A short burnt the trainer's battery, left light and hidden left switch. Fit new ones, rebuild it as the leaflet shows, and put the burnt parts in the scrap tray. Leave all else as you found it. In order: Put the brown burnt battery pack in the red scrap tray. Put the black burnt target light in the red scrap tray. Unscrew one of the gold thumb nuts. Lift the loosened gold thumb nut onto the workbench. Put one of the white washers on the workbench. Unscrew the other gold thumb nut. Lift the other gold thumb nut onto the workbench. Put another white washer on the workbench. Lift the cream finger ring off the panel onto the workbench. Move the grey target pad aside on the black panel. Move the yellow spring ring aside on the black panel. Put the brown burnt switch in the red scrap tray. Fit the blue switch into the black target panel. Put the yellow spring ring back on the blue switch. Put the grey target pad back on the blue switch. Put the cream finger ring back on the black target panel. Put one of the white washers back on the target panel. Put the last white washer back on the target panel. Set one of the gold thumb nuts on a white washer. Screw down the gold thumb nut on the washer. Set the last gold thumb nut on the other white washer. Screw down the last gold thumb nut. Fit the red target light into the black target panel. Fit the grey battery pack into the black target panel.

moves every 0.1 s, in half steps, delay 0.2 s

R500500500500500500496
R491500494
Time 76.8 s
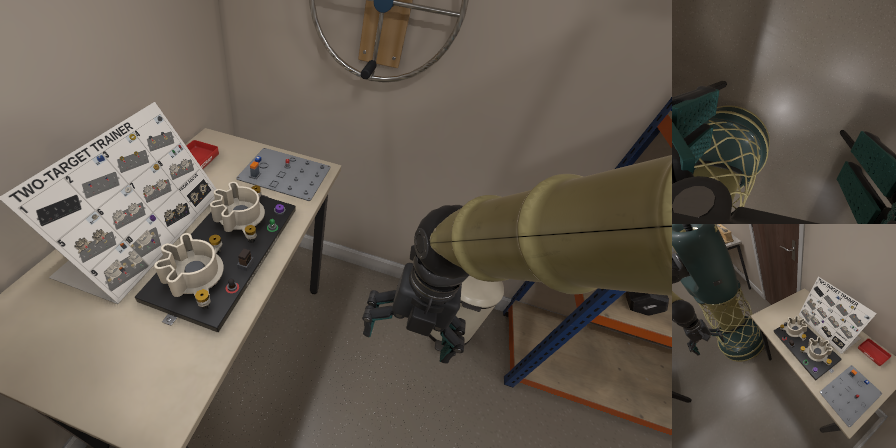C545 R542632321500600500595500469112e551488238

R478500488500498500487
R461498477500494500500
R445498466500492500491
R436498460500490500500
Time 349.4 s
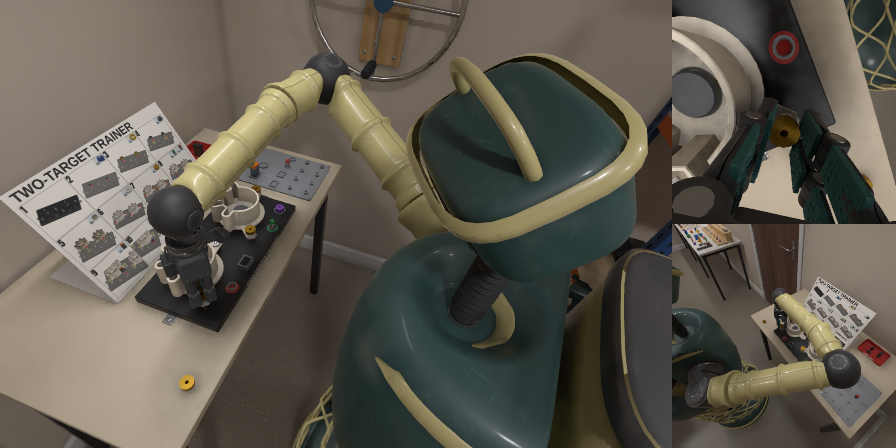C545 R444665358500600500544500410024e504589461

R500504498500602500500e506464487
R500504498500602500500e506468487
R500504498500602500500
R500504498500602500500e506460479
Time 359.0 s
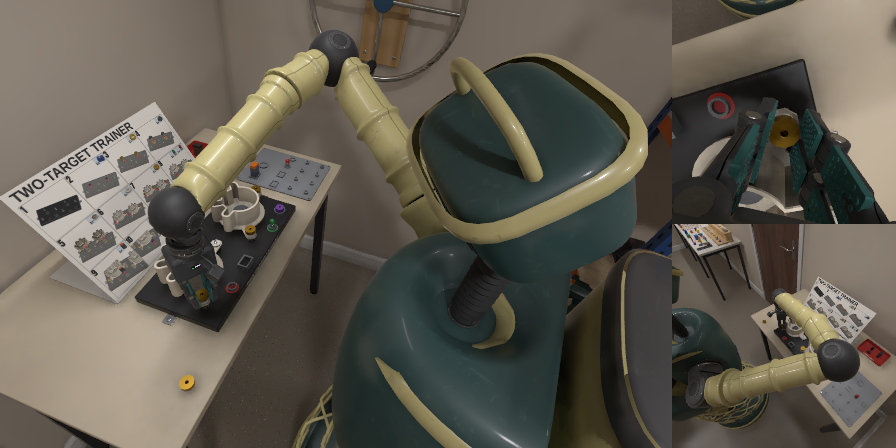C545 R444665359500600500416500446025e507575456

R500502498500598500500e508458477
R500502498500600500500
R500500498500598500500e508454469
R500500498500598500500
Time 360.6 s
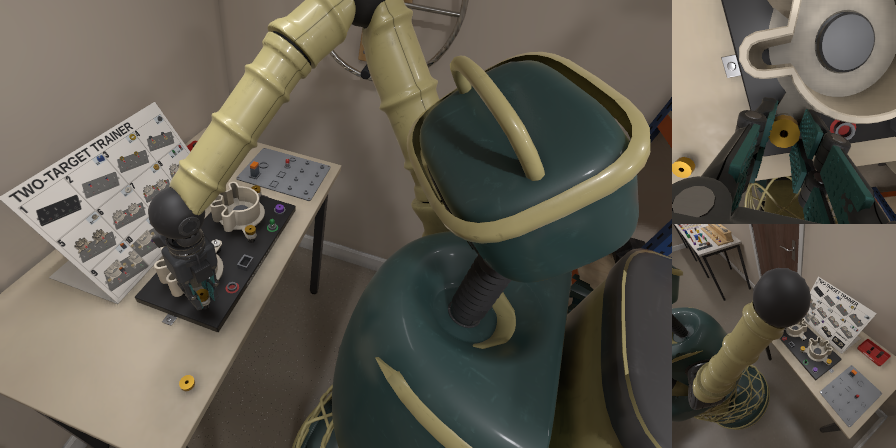C545 R444666358500600499578500563025e516533419

R498500500502598500500
R500500500500598498500
R500500500502598498500e509470406
R500500500502596498500
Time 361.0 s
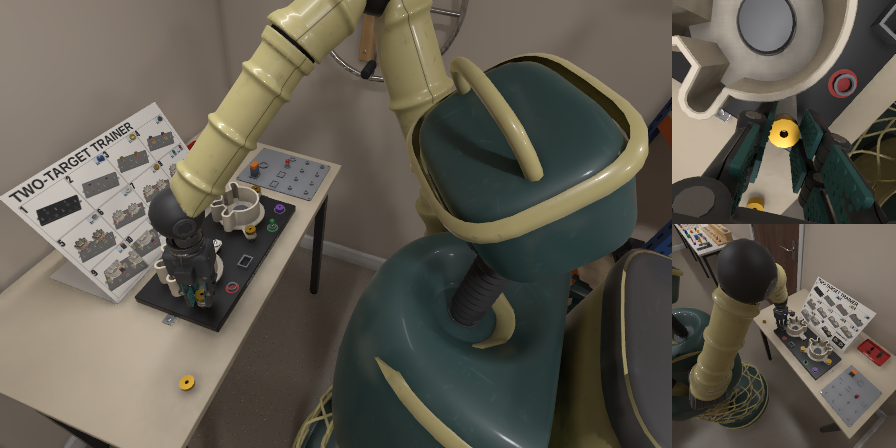C545 R444666358500600499598500483025e519521396

R500498500502582500500
R500498500502562500500e503486438
R500498500502534500500
hold
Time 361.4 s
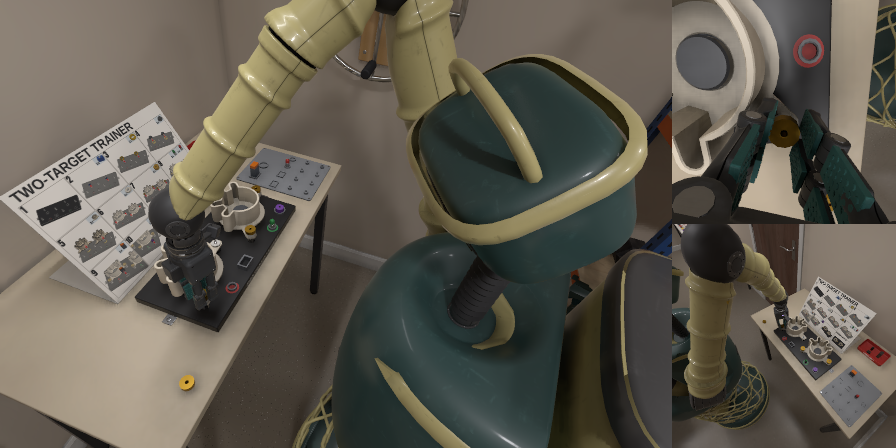C545 R444666358500600499573500432025e520518382

hold
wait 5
R500498500500500500514
R500498500500500500505
hold
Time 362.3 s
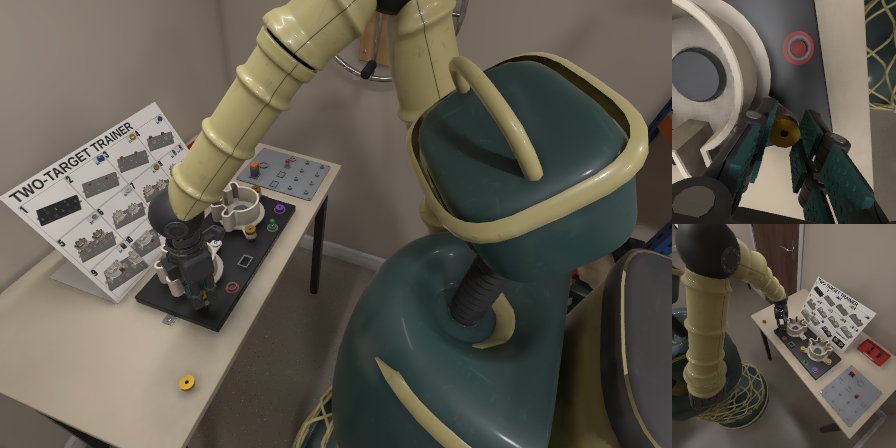C545 R444666358500600500566500425025e520517378

hold
R500498498502492500500
R502494498502476500500
R502494500500462500500
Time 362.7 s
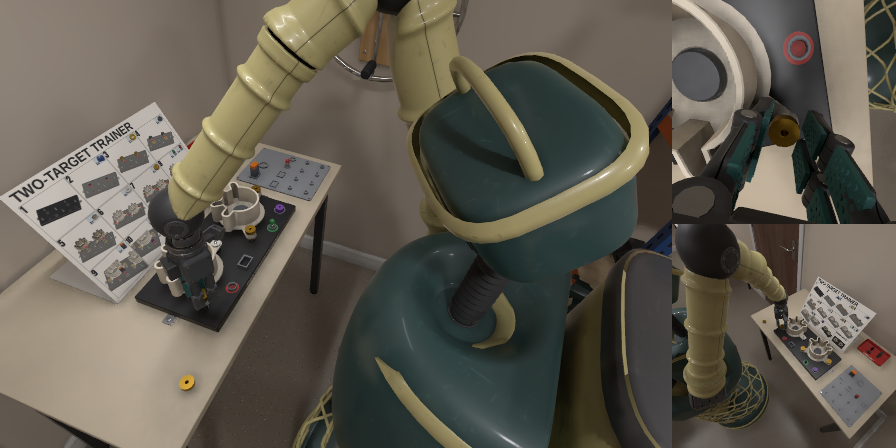C545 R444665358500600500566500425030e521517378

R500498502498450500500e496512554
R500502500500434498500e492518570
R500500500500416500500
R500500500500406500500
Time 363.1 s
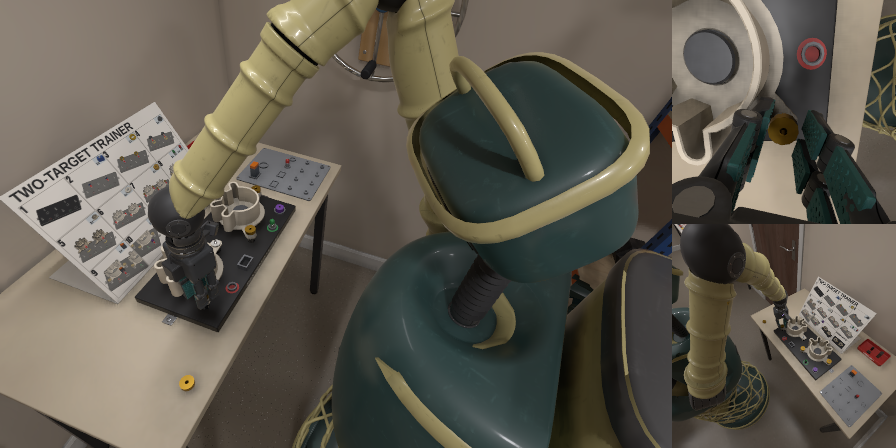C545 R444664358500600500584500446030e521518385

R500500500500402500500e488536589
R500500498500402500500
R500500500500404500500e486546589
R500500500500402500500
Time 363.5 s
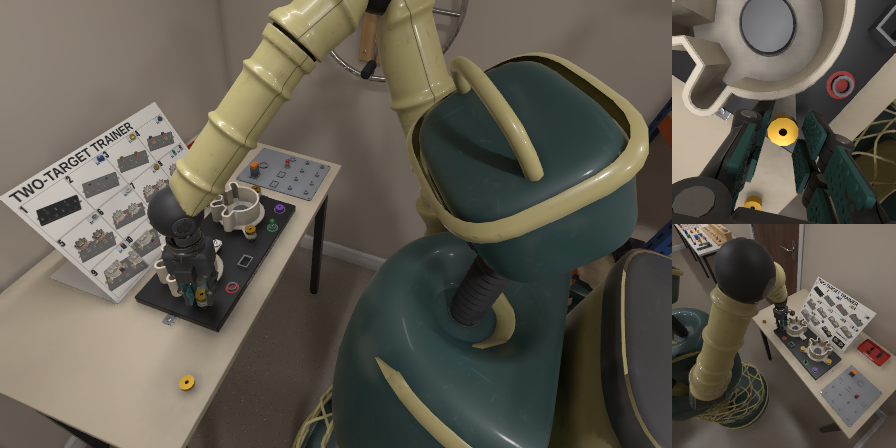C545 R444664358500600500599500513030e519524403

R498500500500402500500e486552579
R500500500500404500500
R500500500500402500500e486554569
R500502498500402500500
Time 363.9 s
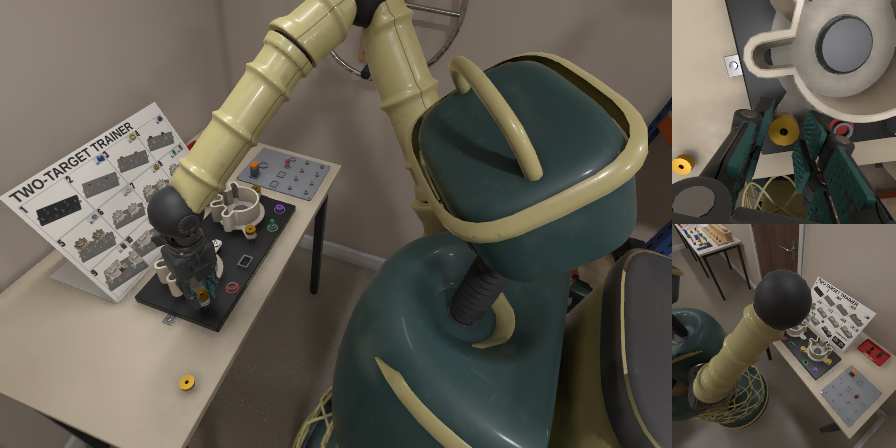C545 R444664358500600500563500578030e516534422

R500502500500404500500e485556558
R500500500500402500500
R500500500500402500500e487554549
R500500500500402500500e486556542
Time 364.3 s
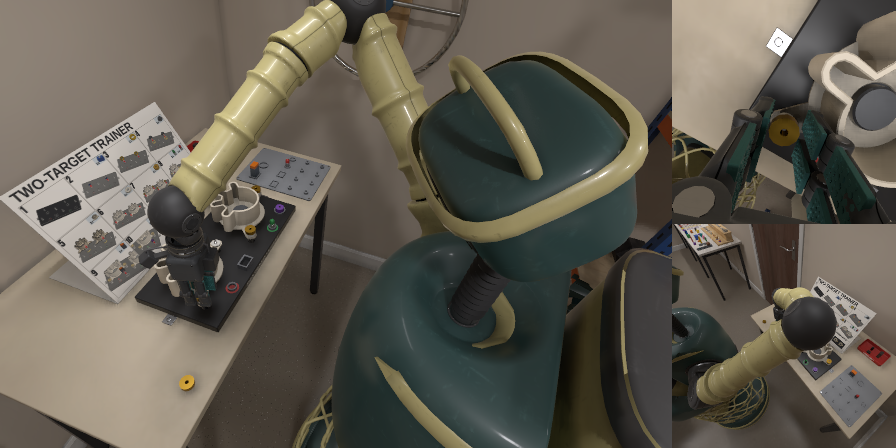C545 R444664358500600500493500600030e513546436

R500500498500402500500e487552538
R500500500500402500500e488550534
R500500500502402500500e488548530
R500502498500402500500
